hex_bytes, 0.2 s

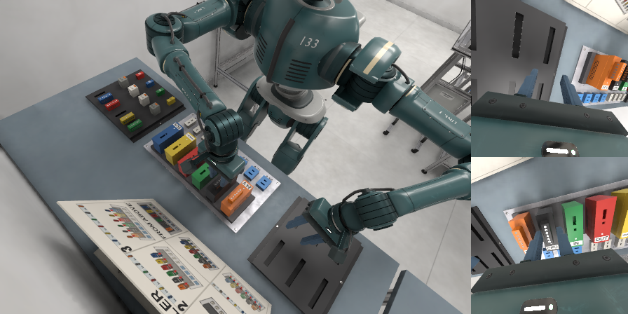R 21 576 301, 0 100 0, -75 0 67, 28. L 231 605 170, -42 91 3, -70 -34 63, 46. Base. Camera 668, 10 84 54, 99 -11 0

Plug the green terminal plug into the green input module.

812902768800800800BEB800800800800800800955800800800
